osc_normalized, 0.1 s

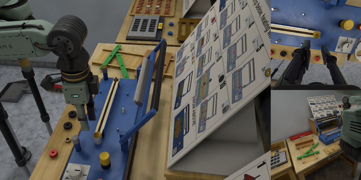R 575 -352 148, 0 0 -100, 14 -99 0, 26. Base. Camera 793 -822 660, -13 76 -64, 99 14 -4

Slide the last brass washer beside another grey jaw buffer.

[0.046, 0.001, -0.029, -0.004, -0.007, -0.073, 0.57, 0.000, 0.000, 0.000]
